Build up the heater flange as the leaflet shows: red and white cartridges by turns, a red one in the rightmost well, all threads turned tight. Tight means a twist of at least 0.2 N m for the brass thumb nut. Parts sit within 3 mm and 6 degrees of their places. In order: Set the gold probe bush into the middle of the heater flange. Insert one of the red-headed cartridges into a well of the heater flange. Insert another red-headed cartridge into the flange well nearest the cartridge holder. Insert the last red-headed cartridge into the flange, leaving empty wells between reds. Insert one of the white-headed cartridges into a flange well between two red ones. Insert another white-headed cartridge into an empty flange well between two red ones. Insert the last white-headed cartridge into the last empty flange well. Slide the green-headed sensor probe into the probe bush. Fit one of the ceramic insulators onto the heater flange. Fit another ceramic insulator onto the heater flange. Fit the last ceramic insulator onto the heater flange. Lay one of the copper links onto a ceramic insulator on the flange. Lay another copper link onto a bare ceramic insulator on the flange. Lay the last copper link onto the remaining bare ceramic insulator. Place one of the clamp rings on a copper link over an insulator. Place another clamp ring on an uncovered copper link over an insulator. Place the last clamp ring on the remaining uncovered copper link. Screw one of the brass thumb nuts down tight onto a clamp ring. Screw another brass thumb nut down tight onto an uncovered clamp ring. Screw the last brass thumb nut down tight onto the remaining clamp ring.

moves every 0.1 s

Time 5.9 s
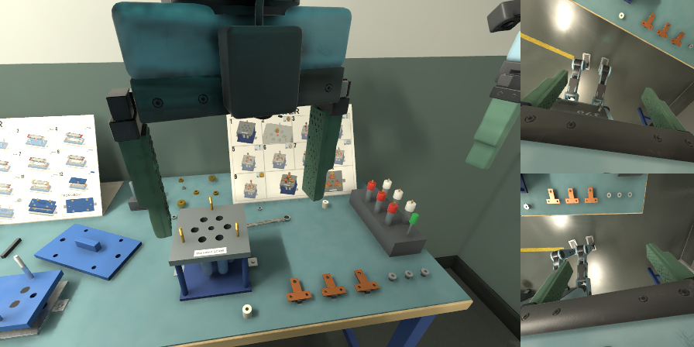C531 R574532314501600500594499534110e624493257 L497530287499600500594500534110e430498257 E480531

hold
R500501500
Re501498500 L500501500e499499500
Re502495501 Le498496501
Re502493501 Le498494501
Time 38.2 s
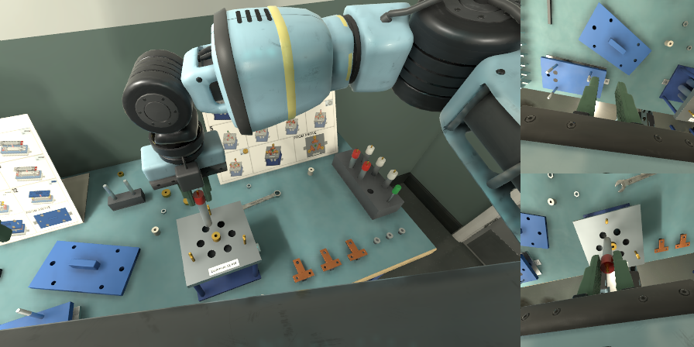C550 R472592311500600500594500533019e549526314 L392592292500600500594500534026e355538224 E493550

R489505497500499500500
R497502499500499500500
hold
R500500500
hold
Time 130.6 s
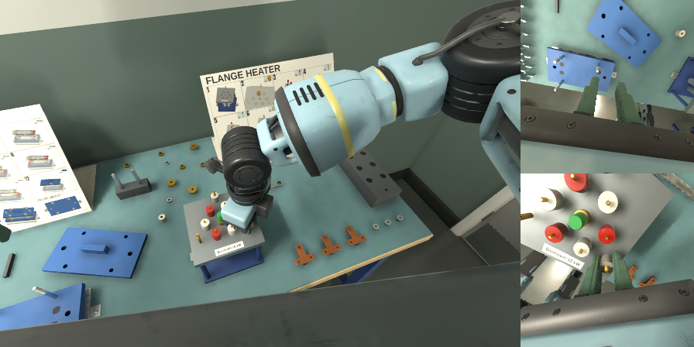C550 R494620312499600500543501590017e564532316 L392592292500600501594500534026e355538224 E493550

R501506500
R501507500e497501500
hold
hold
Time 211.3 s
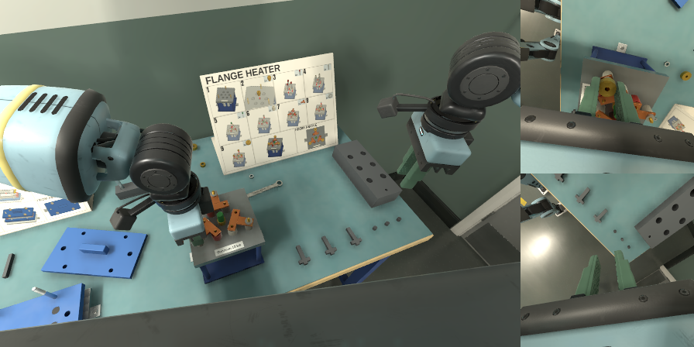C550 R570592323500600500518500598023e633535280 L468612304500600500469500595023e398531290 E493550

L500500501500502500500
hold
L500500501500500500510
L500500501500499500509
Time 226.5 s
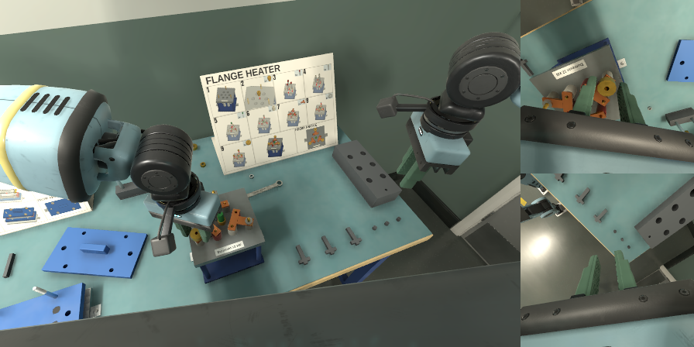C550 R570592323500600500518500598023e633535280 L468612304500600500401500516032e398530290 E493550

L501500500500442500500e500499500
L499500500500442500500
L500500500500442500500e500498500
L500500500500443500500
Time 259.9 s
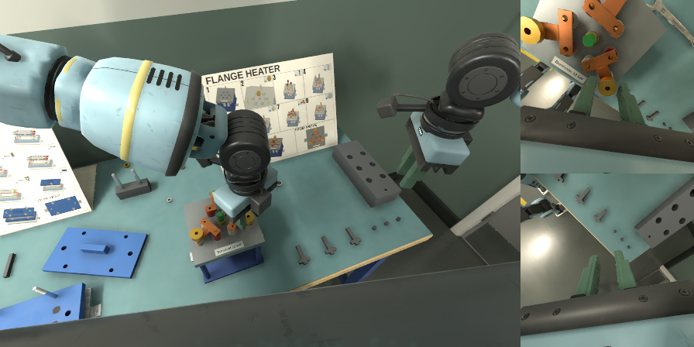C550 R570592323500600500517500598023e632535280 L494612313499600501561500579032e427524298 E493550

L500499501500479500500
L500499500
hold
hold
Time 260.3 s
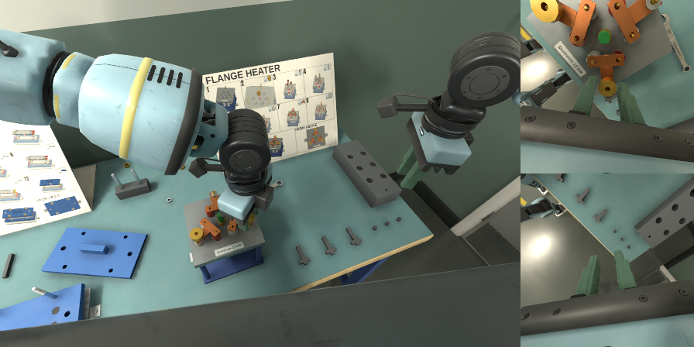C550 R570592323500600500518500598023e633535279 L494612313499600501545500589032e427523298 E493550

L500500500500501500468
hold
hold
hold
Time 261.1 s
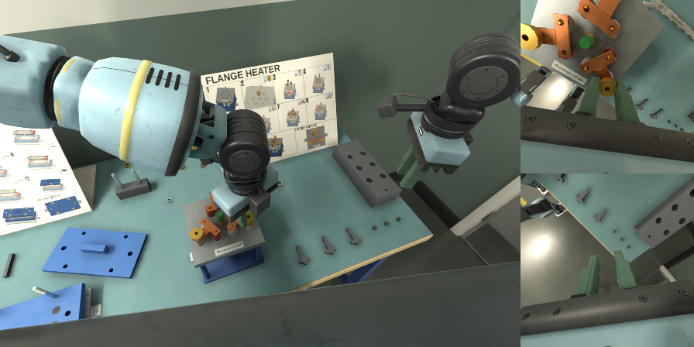C550 R570592323500600500518500598023e632535280 L494612313499600501574500568023e426525298 E493550

L500500500500555500500
L500500500500555500500e496506500
L500500500500556500500
L500500500500556500500e497505500
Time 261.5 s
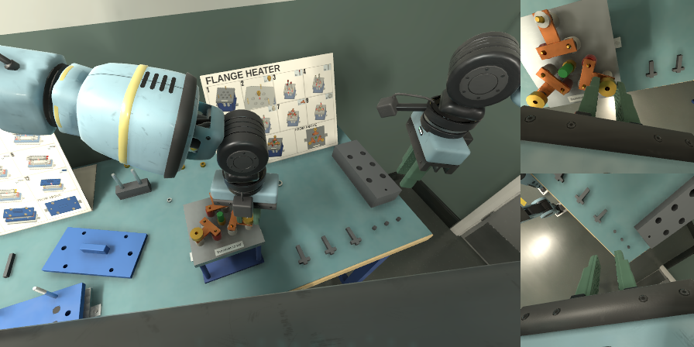C550 R569592323500600500518500598023e632535280 L494613313500600501598500479023e424528299 E493550

L500500500499555500500
L500500500499556500500e498505501
L500500500500557500500
L500500500500556500500
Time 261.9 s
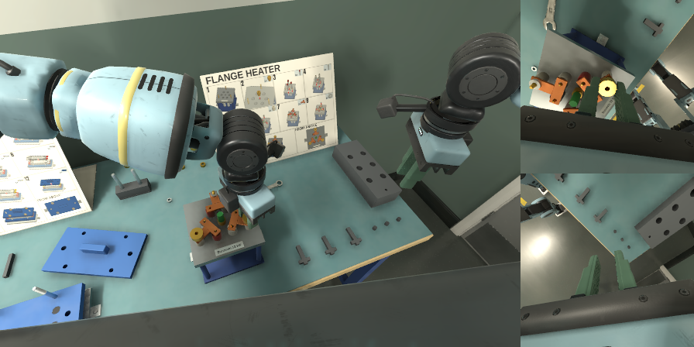C550 R570592323500600500518500598023e633535280 L494612313500600500549500413023e423530299 E493550

L500500500500555500500e499504500
L500500500500556500500
L500500500499556500500e500503501
L500500499499555500500
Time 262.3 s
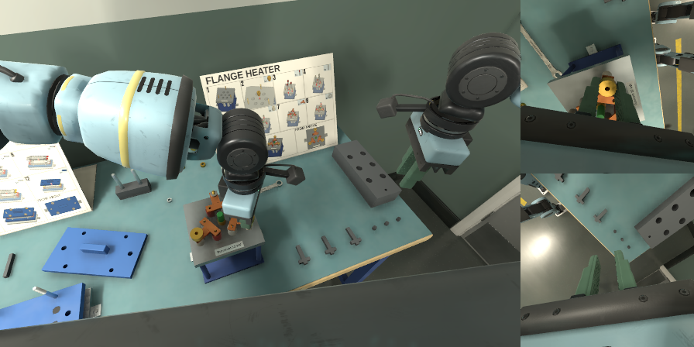C550 R570592323500600500517500598023e633535280 L494612313500600500468500405023e422532299 E493550

L500500499500555500500e500504500
L500500499500556500500
L500500499500556500500e501503500
L500501499500556500500
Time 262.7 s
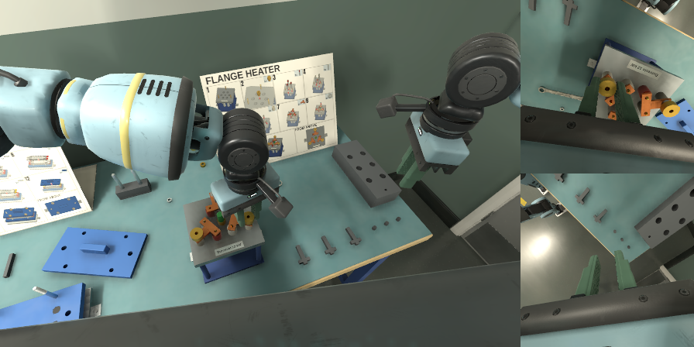C550 R570592323500600500517500598023e632535280 L494613313499600500408499461023e422534299 E493550

L500501499500556500500e501502501
L500500499500557500500
L500500499500556500500
L500500499500555500500e501502500
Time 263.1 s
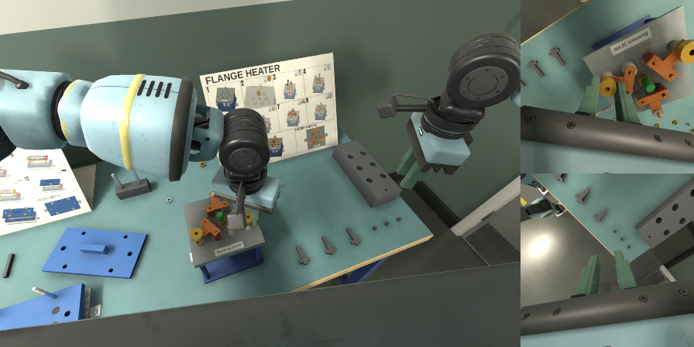C550 R570592323500600500518500598023e632535279 L494612313499600500410499543023e422535299 E493550

L500501499500556500500
L500501499500556500500e501501500
L500501499500543500500
L500501499500520500500
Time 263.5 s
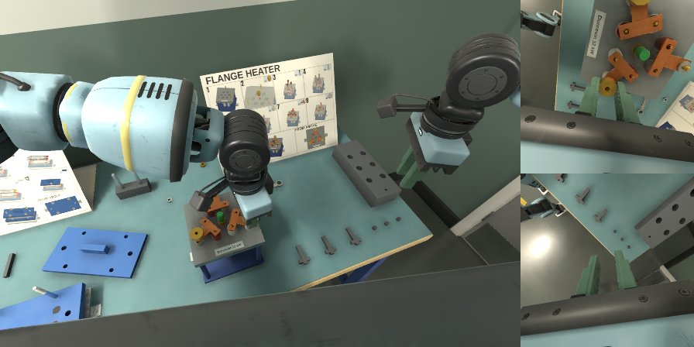C550 R570592323500600500518500598023e632535280 L494612313499600500460499592023e422536299 E493550

hold
hold
L500500499500500500510
L500500499500500500509
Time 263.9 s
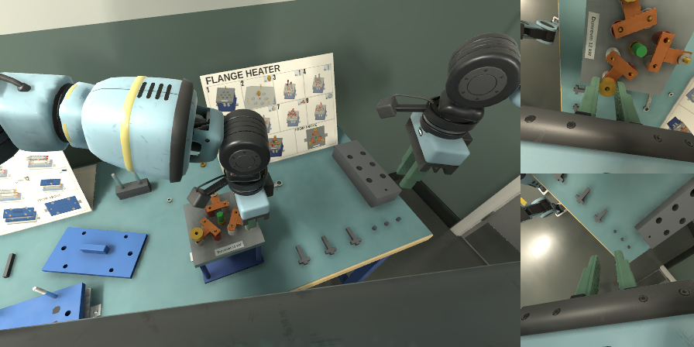C550 R570592323500600500518500598023e632535280 L494612313499600501470499595024e422536299 E493550

hold
hold
L500500501500496500500
L500500501500475500500
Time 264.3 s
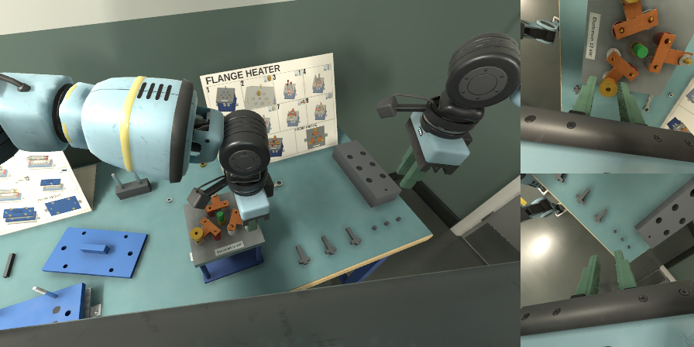C550 R570592323500600500517500598023e632535280 L494613313499600501469499595032e422536299 E493550

L500500500500454500500e502498500
L500500500500445500500
L500500500500443500500e501497500
L499501500500442500500
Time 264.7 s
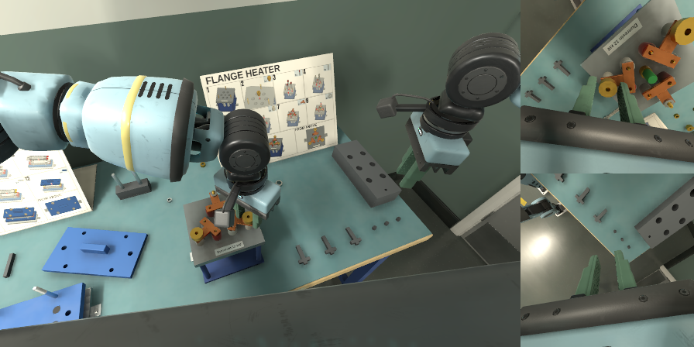C550 R570592323500600500518500598023e632535280 L494613313499600500416499555032e422535300 E493550

L500500500500442501500e501497500
L500500500500443500500
L500500500500443500500e500496500
L499500500500443500500
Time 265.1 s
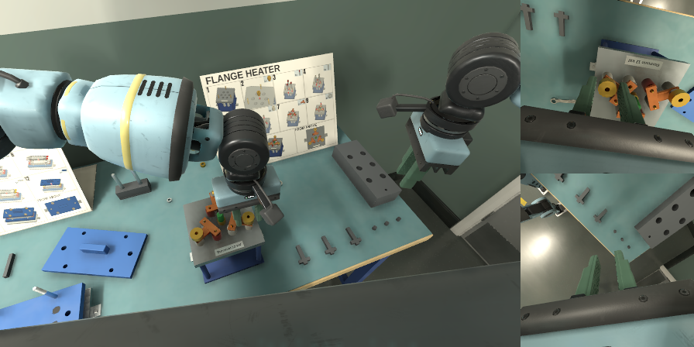C550 R570592323500600500518500598023e632535280 L494613313499600499408499461032e422534299 E493550

L500500500500442500500e501495500
L500499500500442500500
L500500499500443500500
L500500500500442500500e501495499
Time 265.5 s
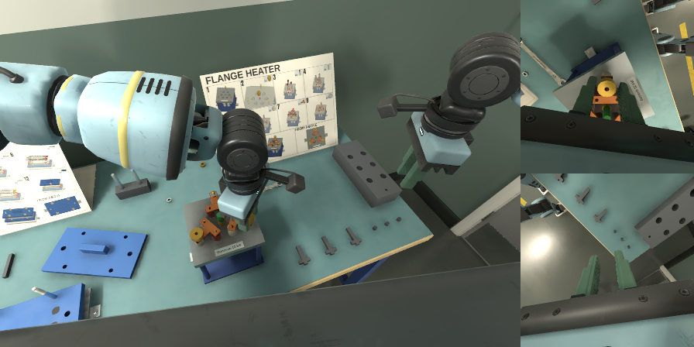C550 R570592323500600500518500598023e633535279 L494612313500600500471500404032e422533299 E493550

L500500500500442500500
L500500500500442500500e502494499
L500501499500442500500
L501499500500443500500e502494500
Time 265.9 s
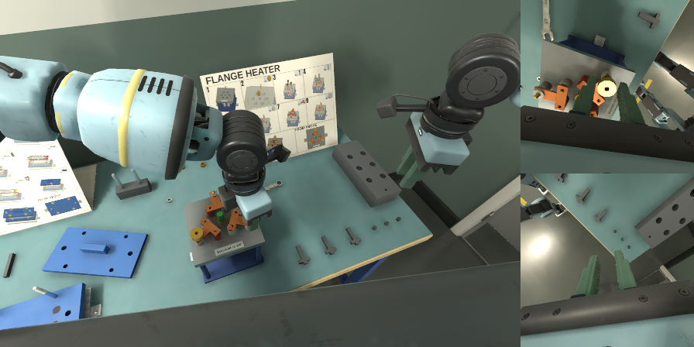C550 R570592323500600500518500598023e632535280 L494613313500600500555500416032e423530299 E493550

L500500500500446500500
L500500500500466500500
hold
hold
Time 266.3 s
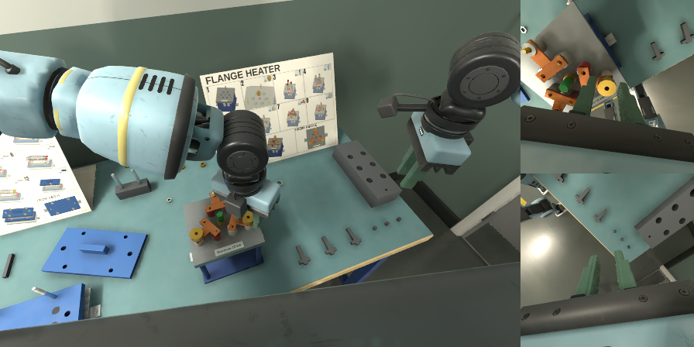C550 R570592323500600500518500598023e633535279 L494612312500600501589500454032e423529299 E493550

hold
L500500501500500500468
hold
hold
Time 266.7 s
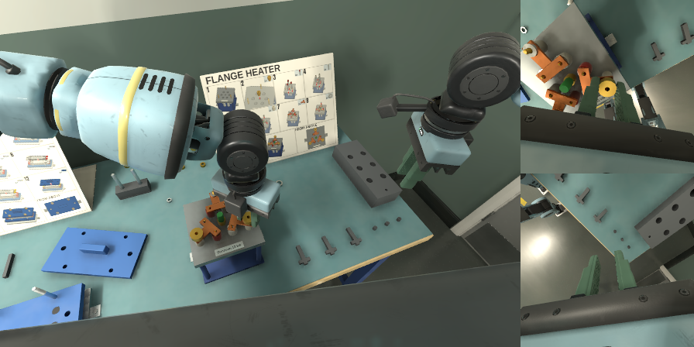C550 R570592323500600500518500598023e633535279 L494612313500600501589500454023e423529299 E493550

hold
L500500499500513500500
L500500499500535500500e499501500
L500500499500550500500
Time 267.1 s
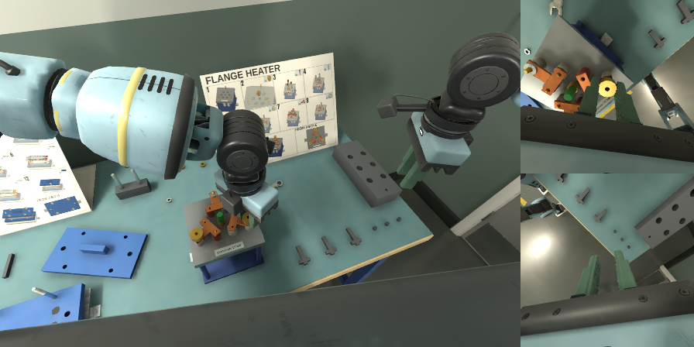C550 R570592323500600500518500598023e633535279 L494612313500600501568500427023e423529299 E493550

L500500499499555500500e498504500
L500500500499555500500
L500500499499556500500e499505500
L500500499499556500500
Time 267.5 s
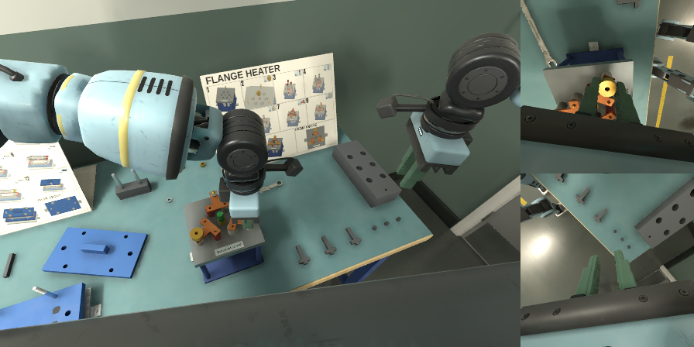C550 R570592323500600500518500598023e633535280 L494613313500600500491500400023e422532299 E493550

L500500499499555500500e499504501
L500500499499555500500
L500500499499556500500e500503500
L500500499499556500500
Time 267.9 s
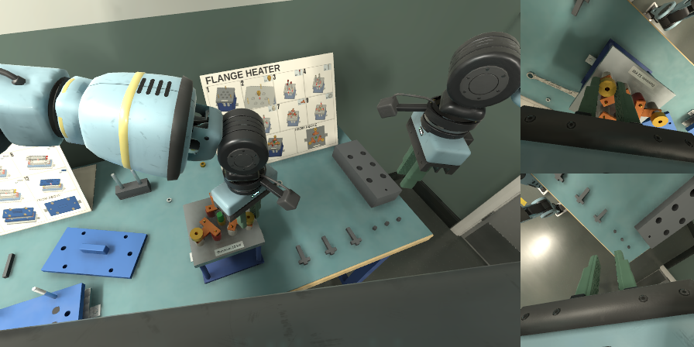C550 R570592323500600500518500598023e633535280 L494613313500600500420500440023e422533299 E493550

L500500499500555500500
L500500499500551500500e501502501
L500500499500543500500
L500500499500535500500
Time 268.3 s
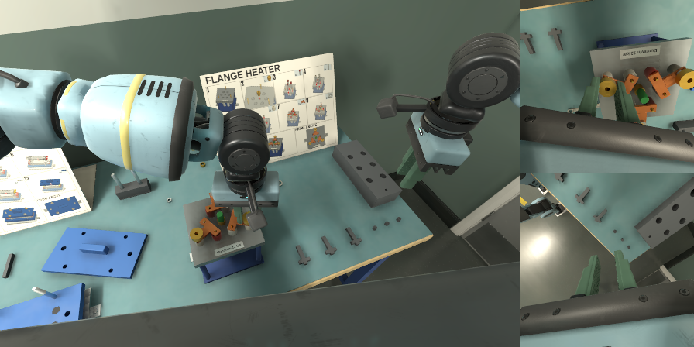C550 R570592323500600500518500598023e632535280 L494612313499600500400499506023e422534299 E493550

L500500499500530500500
L500500499500521500500
L500500499500510500500
hold
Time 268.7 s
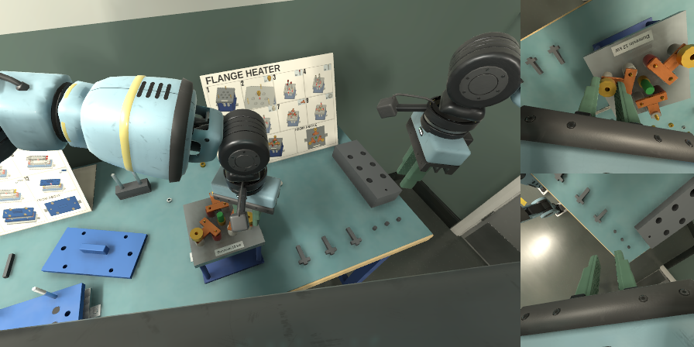C550 R570592323500600500518500598023e633535279 L494612313499600500404499529023e422535299 E493550

hold
L500500500499502501510
L500500500499501501509
L500500500500501500500
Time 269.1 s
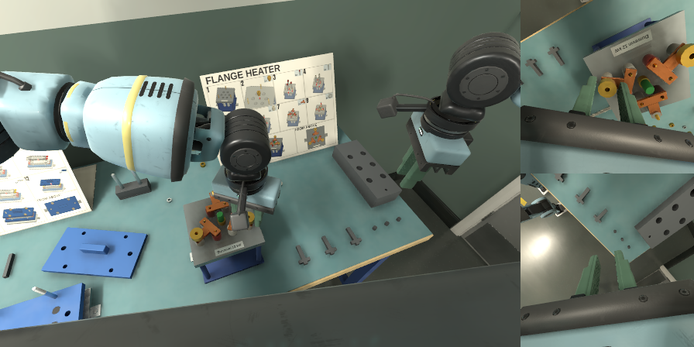C550 R570592323500600500518500598023e633535280 L494613313498600499405499530032e422536299 E493550

hold
L500498500500499500500
L499486500500491500500e498488498
L497473500500482500500e495480496
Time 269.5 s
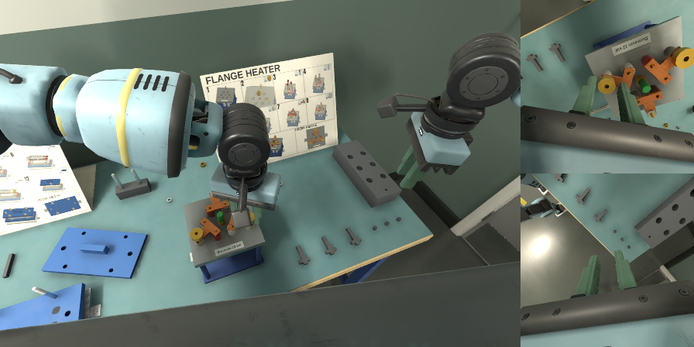C550 R570592323500600500518500598023e633535279 L494610313499600499403499525032e422534299 E493550

L490472499500473500500e488481494
L483480498500466500500e482485493
L479489498500463500500e480490493
L478496498500463500500e480493493
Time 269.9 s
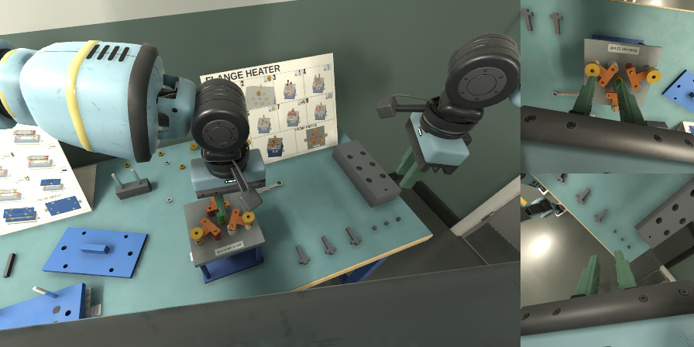C550 R570592323500600500517500598023e633535280 L486601312499600499404499471032e415527296 E493550

L478499498499464500500e481494493
L479499498499463501500
L480499498500463501500
L481499498500463500500
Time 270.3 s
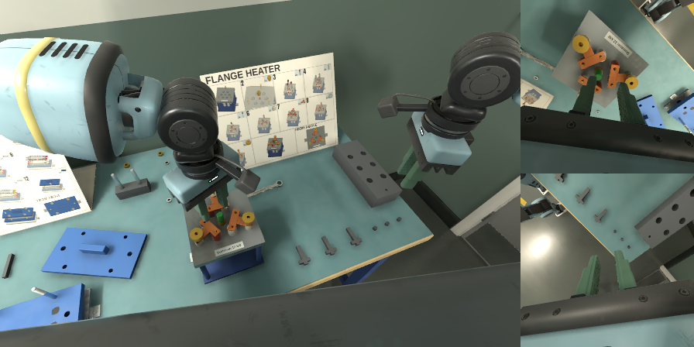C550 R570592323500600500518500598023e633535279 L477600311500600499434499424032e406524293 E493550

L481500498500463500500e484494491
L481500498499463500500e486493491
L482499498499463500500
L482500498500463501500
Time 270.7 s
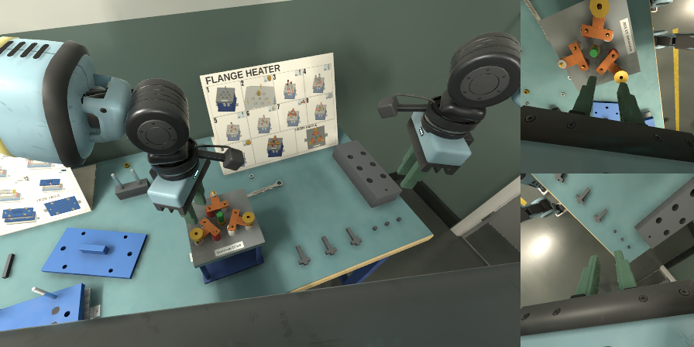C550 R570592323500600500518500598023e633535279 L470600310501600498479499402032e399522288 E493550

L482500498500464501500
L483499498500464500500e487495490
L483499499500463500500e487493489
L482499498500463501500e487495489
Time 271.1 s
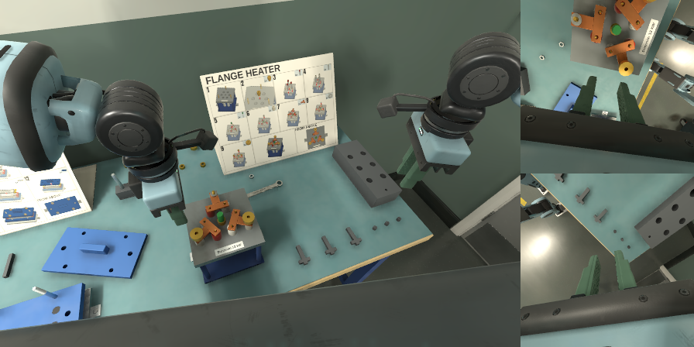C550 R570592323500600500518500598023e633535280 L461600309501600499541499409032e393520284 E493550

L481500498499463501500e486497489
L481500498499464500500e487497489
L481500498500464500500e486497488
L480499498500464501500e486497487
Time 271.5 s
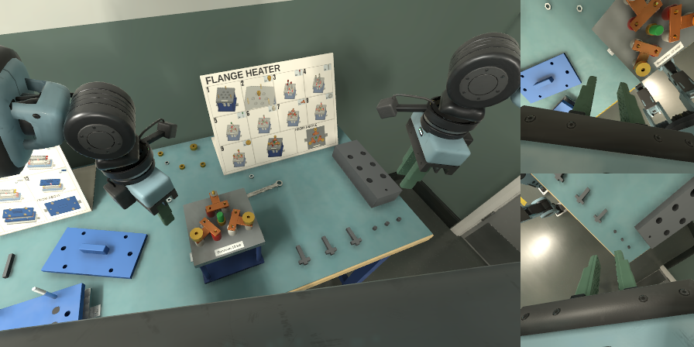C550 R570592323500600500518500598023e633535280 L452600308501600500583499444032e387519279 E493550

L479499498500463501500e485498486
L478499498500463500500e485498485
L477500498500463500500e484499484
L475499498500463501500e483499482
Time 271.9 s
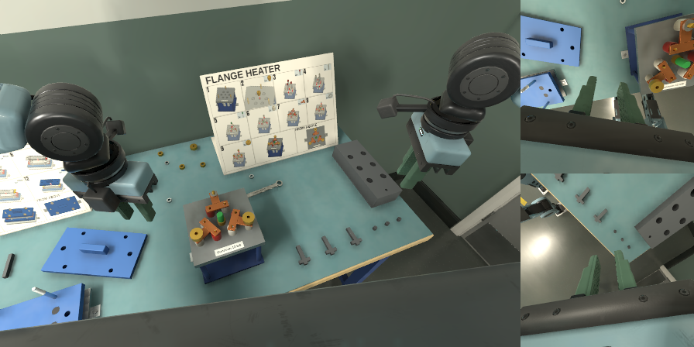C550 R570592323500600500518500598023e633535280 L442599307501600500600499497032e380518272 E493550

L472499497500464501500e483499480
L472499496500468500500
L482500498500481500500
L494500500
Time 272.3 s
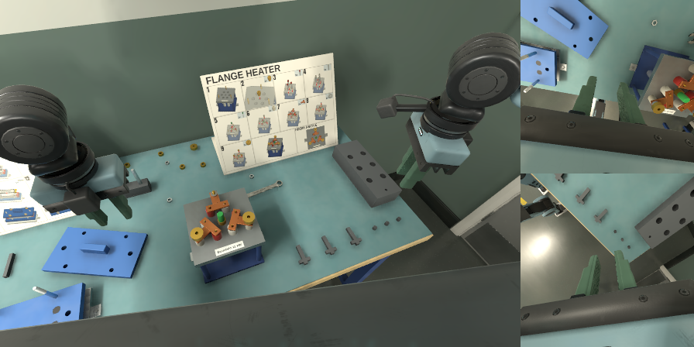C550 R570592323500600500518500598023e633535280 L433599306500600500594499534032e374519265 E493550

hold
hold
hold
hold
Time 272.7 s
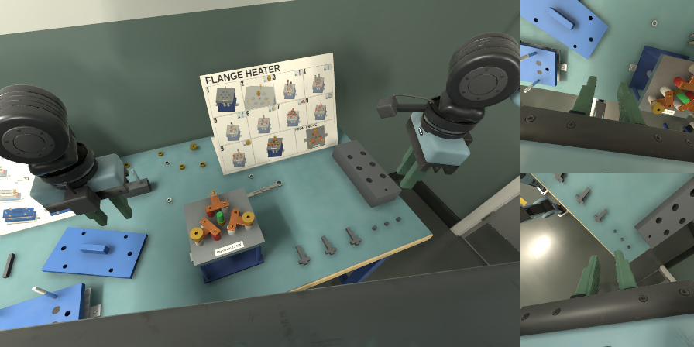C550 R570592323500600500518500598023e633535280 L433599306500600500594500534032e373519265 E493550

B503498500
B510493500
B520485500
B530478500
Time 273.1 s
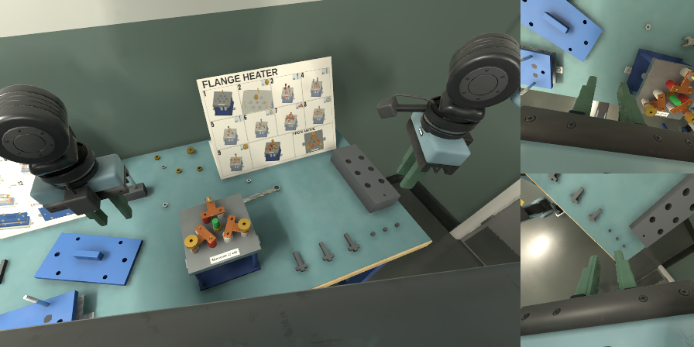C550 R570592323500600500518499598023e632535279 L433599307500600501594499533032e373519264 E493550

B538473500
B542469500
B544468500
B543469500
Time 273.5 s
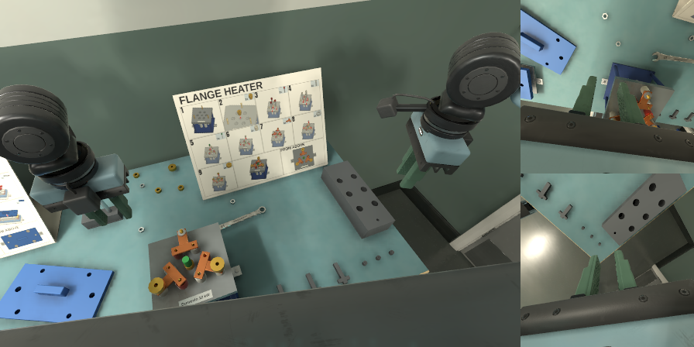C550 R570592323500600500518500598023e631535277 L433599306500600500594500533032e372519262 E493550

B539472500
B532477500
B524483500
B514490500
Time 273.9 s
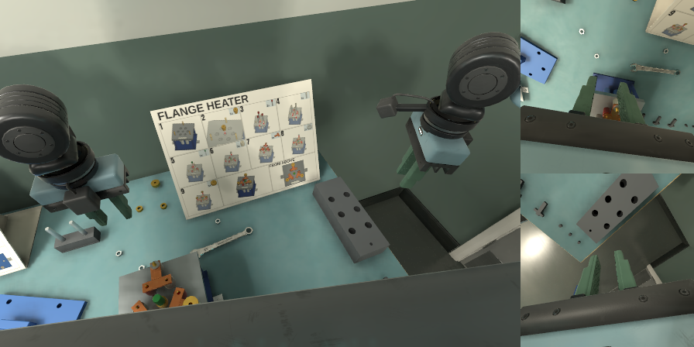C551 R569592323500600500517500598023e632535279 L433599306500600500594500533032e373519264 E493550

hold
hold
L495508512501500500512 B500500500
L492517529
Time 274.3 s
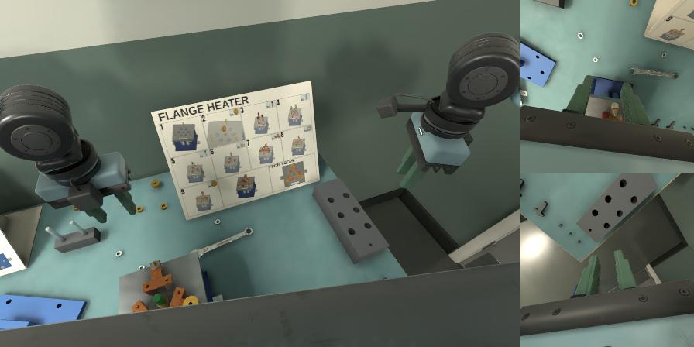C550 R570592323500600500518500598023e633535281 L432602311500600501594500533044e374520267 E493550

L490524542501500501500
L489526547502500501500e513513521
L487526546503500501500e515513521
L486526545504500501500e516516521
